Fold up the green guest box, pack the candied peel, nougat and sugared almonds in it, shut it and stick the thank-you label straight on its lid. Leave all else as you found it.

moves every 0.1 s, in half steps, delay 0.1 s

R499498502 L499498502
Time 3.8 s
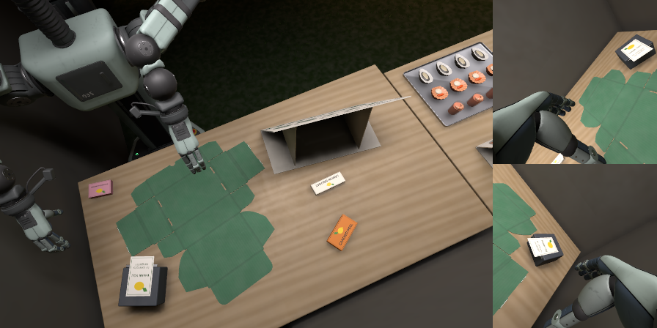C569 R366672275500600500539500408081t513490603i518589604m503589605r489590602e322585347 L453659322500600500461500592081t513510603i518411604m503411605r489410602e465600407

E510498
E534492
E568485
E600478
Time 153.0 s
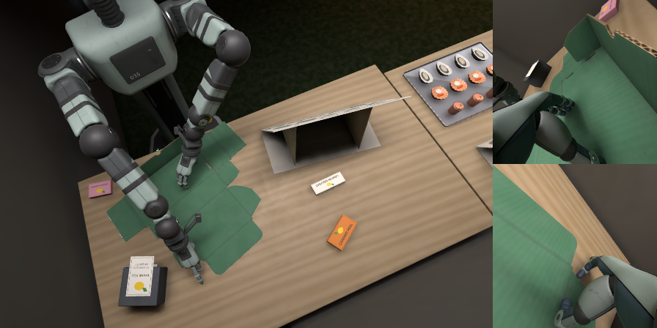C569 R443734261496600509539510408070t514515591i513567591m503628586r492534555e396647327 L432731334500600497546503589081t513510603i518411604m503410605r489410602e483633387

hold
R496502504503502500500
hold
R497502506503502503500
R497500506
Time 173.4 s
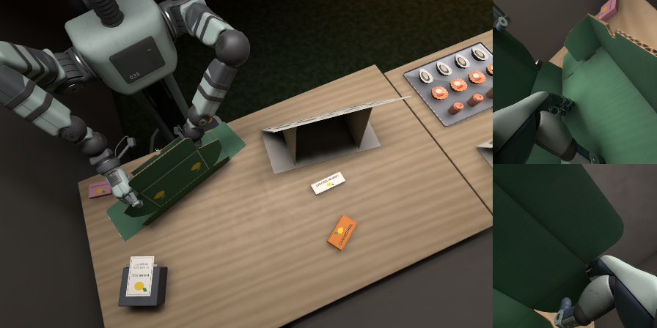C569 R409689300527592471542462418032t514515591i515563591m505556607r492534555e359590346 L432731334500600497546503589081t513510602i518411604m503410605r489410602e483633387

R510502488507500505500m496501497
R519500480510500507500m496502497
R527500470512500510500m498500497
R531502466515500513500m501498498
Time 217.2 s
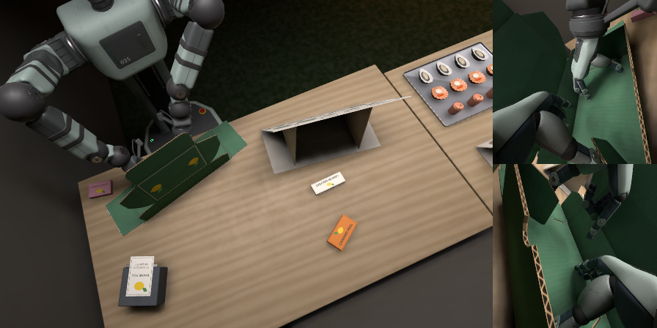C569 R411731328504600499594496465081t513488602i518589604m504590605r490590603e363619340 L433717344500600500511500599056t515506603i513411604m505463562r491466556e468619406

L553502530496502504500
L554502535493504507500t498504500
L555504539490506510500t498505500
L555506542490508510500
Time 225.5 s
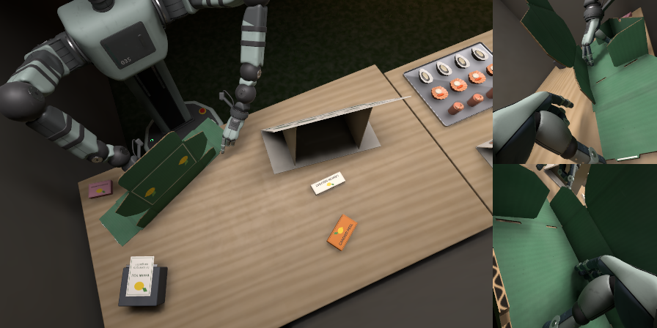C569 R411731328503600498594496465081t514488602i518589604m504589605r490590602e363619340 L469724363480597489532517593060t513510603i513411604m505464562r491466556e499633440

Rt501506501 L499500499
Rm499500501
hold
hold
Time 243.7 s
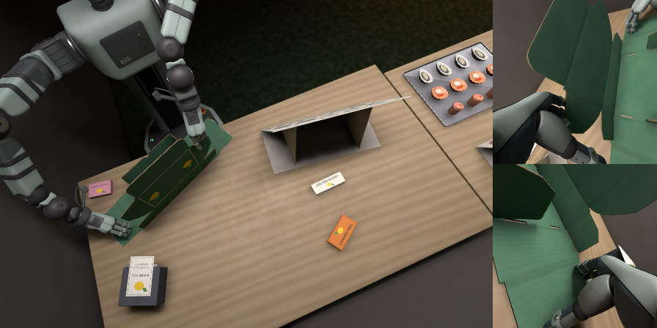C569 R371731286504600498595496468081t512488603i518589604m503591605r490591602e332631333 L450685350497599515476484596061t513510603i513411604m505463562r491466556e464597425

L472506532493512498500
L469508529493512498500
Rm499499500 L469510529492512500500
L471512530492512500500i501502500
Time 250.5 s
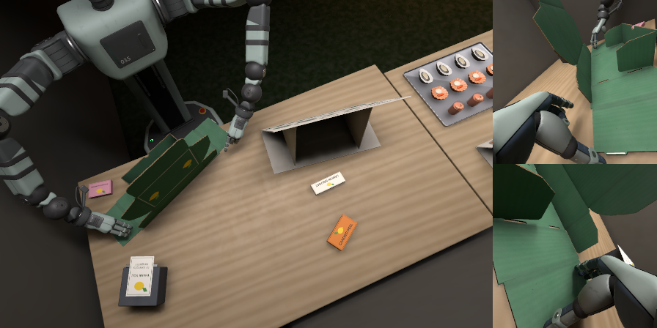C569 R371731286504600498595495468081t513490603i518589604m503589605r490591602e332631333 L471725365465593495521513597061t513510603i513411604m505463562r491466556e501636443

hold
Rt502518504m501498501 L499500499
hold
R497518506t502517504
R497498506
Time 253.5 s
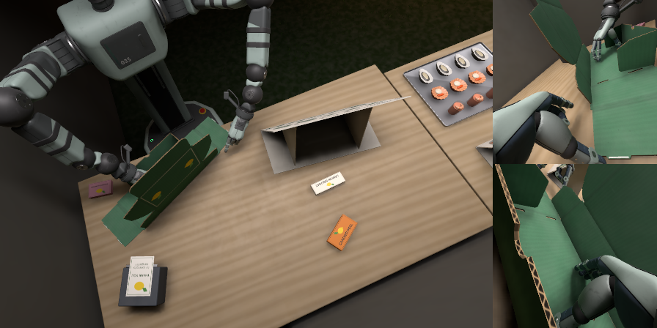C569 R404731324506600500595495471081t512489603i518589604m503590605r490591602e355620338 L471726365464593495521513597061t513510603i513411604m505463562r491466556e502637443

R496502501
R499506501t501501500
R499510501
hold
R496512501t501503501
Rt502504501
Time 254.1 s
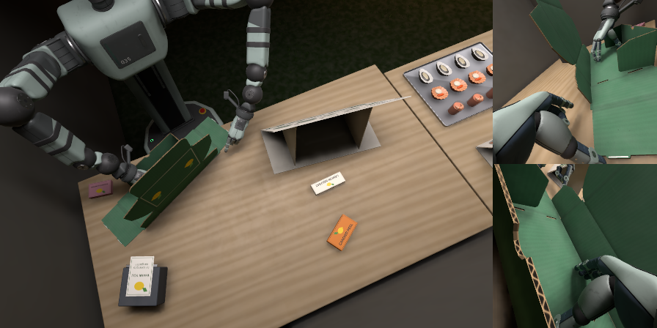C569 R404731324505600500595495471081t512488602i518589604m503590605r490591602e356620338 L471726365464593495521513597061t513510603i513411604m505463562r491466556e502637443

R496512501t502505501
Rt502506502
R496512501t502507502
Rt502508502
hold
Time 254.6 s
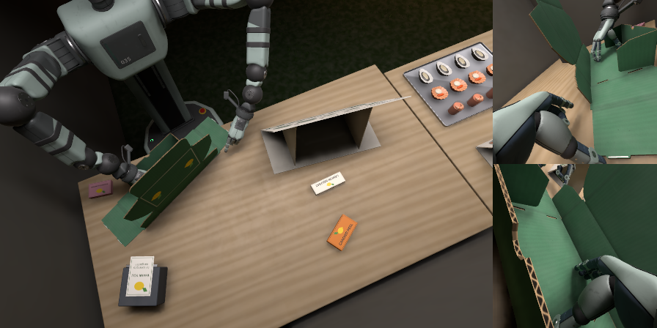C569 R404731324504600500596496471081t512488602i518589604m503590605r490591602e356620338 L471726365464593495521513597061t513510603i513411604m505463562r491466556e502637443

R496514501m501500501
Rt502507502
R496512501t502506501
Rt502505501
hold
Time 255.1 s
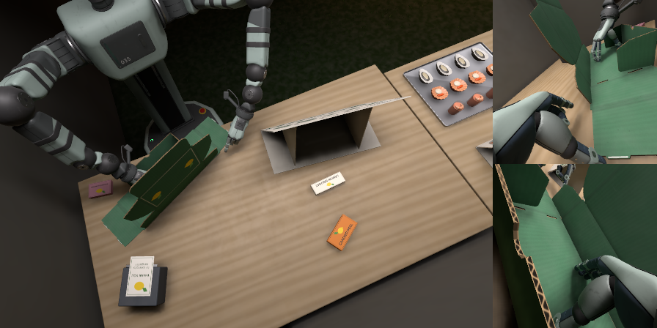C569 R404731324504600500595496471081t513489603i518589604m504590605r490591602e356620338 L471726365464593495521513597061t513510603i513411604m505463562r491466556e502638443

hold
Rm500499500
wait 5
Rt501505501m500499500
hold
hold
hold
R499512501
hold
hold
hold
hold
Rm500499501
hold
hold
hold
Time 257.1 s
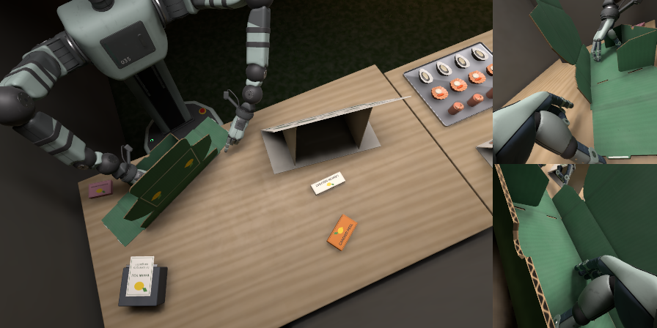C569 R404731324504600500596496471081t513488602i518589604m503590605r490591602e356620338 L471726365464593495521513597061t513510603i513411604m505463562r491466556e502637443

Rm500499500
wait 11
L493502493501508504500
L486504485503514509500
Rt502505501 L482504484504516510500
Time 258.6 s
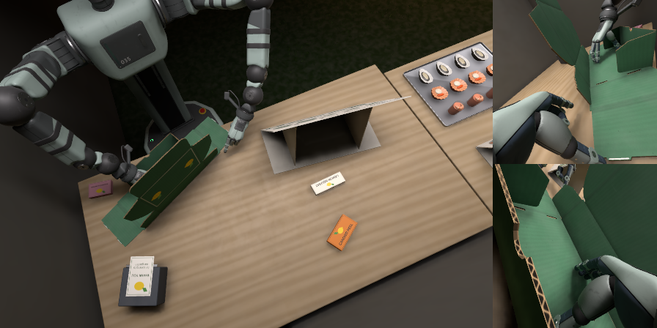C569 R404731324504600500596496471081t512488602i518589604m503590605r490591602e356620338 L470726364462592497524513596061t513510603i513411604m505463562r491466556e502638442

L482502487504518510500
L482502487504518510500
L485504487504516510500
L492502491
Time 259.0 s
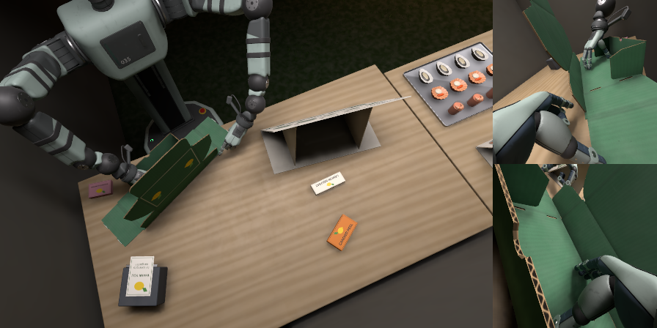C569 R404731324504600500596496471081t513488602i518589604m503590605r490591602e356620338 L466727361455589505535512593061t513510603i513411604m505463562r491466556e500641435

L496500496
L497500500500500500500
L499500501
hold
hold
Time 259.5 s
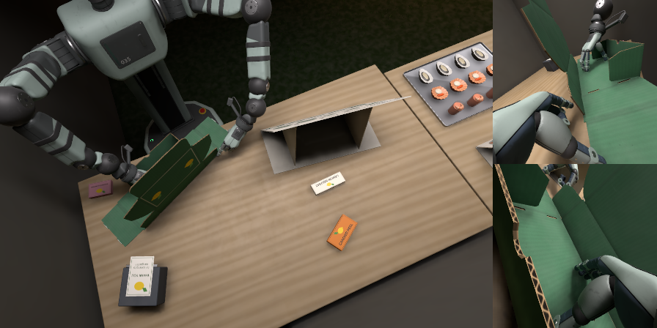C569 R404731324504600500596496471081t513488602i518589604m503590605r490591602e356620338 L465727361454588507537512592061t513510603i513411604m505463562r491466556e499642433

hold
L496498501
L493498504
L491500505
L488500505499500499500
L488498505499498496500
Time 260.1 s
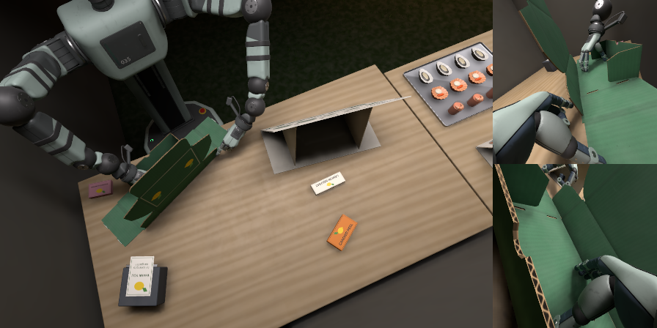C569 R404731324504600500596496471081t513488602i518589604m503590605r490591602e356620338 L464727361454588507537512592061t513510603i513411604m505463562r491466556e499642434

L488498505499498496500
L490498507499498496500
L487498507499498496500
L487498507499498496500
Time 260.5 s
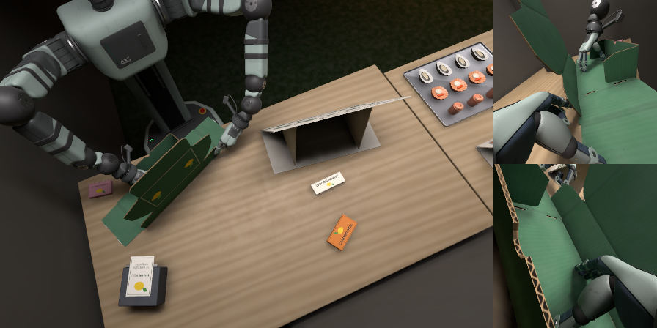C569 R404731324504600500596496471081t513488602i518589604m503590605r490591602e356620338 L462727363456590505536512592061t513510603i513411604m505463562r491466556e499640435

L488498505499500496500
L488498505499500496500e503500506
L486498505497498494500
Rm501499500 L486498505497496494500
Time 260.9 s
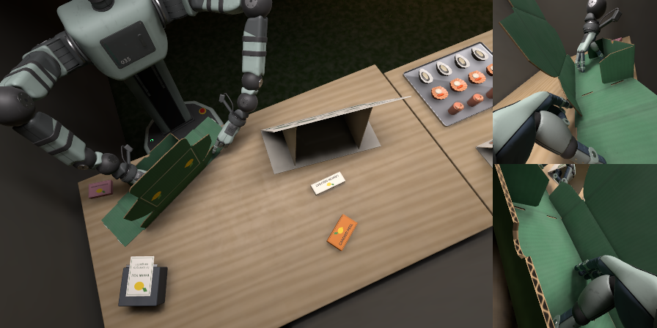C569 R404731324504600500596496471081t513488602i518589604m503590605r490591602e356620338 L460726364459591504536512593061t513510603i513411604m505463562r491466556e500639436

L487498504497496494500
L486498502497498494500
L486498502496498493500
L487498504496498493500
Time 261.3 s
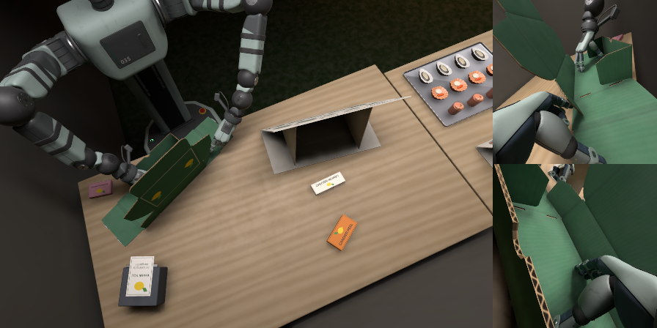C569 R404731324504600500596496471081t513488602i518589604m504590605r490591602e356620338 L458726365463593501534513593060t513510603i512411604m505463562r491466556e500638437

Rm500500501 L487496504497498491500
L484496504499496493500
L483498502497496494500i501499500
Rt501505501 L486498502496498493500
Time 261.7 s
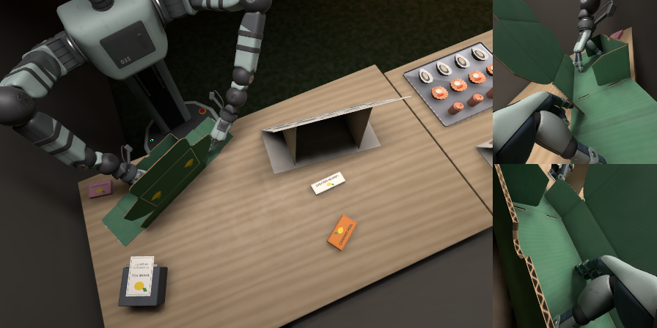C569 R404731324504600500596496471081t513488602i518589604m504590605r490591602e356620338 L455726365468595498532513594060t513510603i512412604m505463562r491466556e499636437

L486498502497498491500
L486498502497496491500
L489498502
Rm499500500
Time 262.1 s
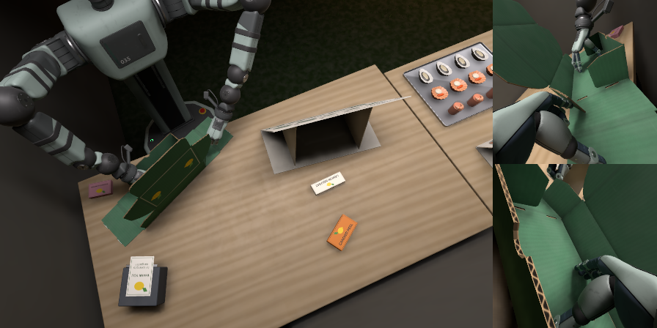C569 R404731324504600500595496471081t513488602i518589604m504590606r490591602e356620338 L453725366474596495531513594060t513510603i512411604m505463562r491466556e499635436

Rt501505501 L497500500499500499500i502499500
hold
hold
hold
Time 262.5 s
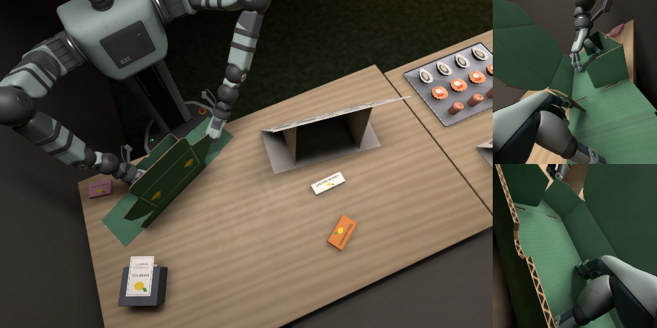C569 R404731324504600500596496471081t512488602i518589604m503590606r490591602e356620338 L452725366475597494530513594061t513510603i513411604m505463562r491466556e499634436

hold
hold
Rm500500499 L497498500
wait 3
R496512501499500496500m500500501 Li500499500
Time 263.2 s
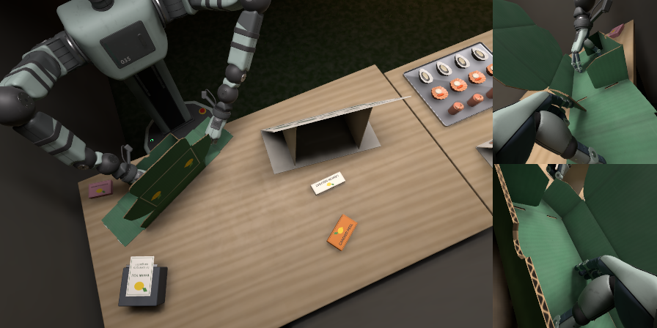C569 R404731324504600500596496471081t512488602i518589604m503590605r490591602e356620338 L452725366475597494530513594061t513510603i513411604m505463562r491466556e499634436

hold
hold
R499512501
Rt501505501
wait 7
Li501498499
hold
hold
Li501497499
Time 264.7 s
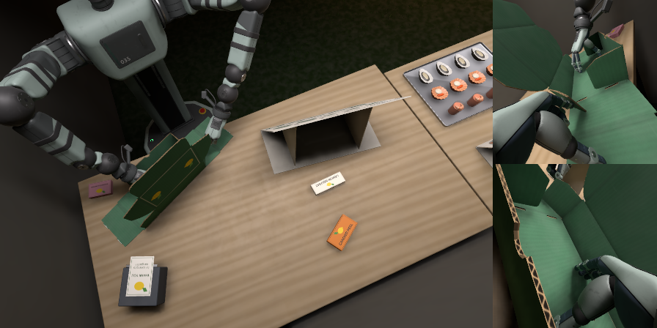C569 R404731324504600500596496471081t513489602i518589604m503590605r490591602e356620338 L452725366475597494530514594060t513510603i513412604m505463562r491466556e499634436

hold
Li501496498
hold
hold
Li500496498
hold
Rm501500500 Li500495498
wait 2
L494500500499500496500
L486498499497498491500
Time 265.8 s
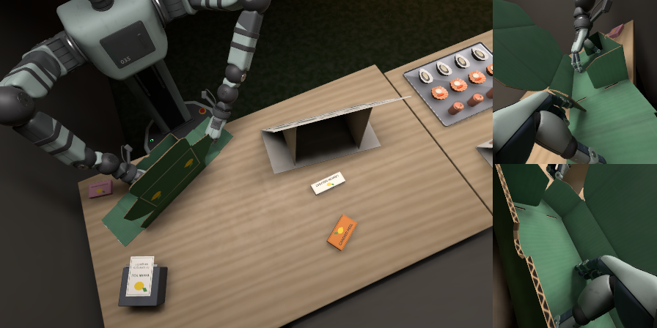C569 R404731324504600500596496471081t513489602i518589604m504590605r490591602e356620338 L452725366475597494530514594061t513510603i513411604m505463562r491466556e499634436

L476498498495498486500
L470498495494496481500
L469498490494496479500
L471498486494498479500
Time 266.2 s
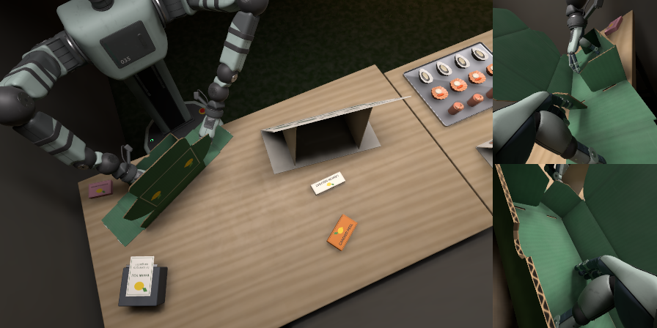C569 R404731324504600500596496471081t513488602i518589604m504590605r490591602e356620338 L448725365486599490529514595061t513510603i512410603m505463562r491466556e497633432

Rm500499500 L474498483494500479500
L475500482492500480500i501498499
L478500479494500481500
L480500478494502481500i501498499
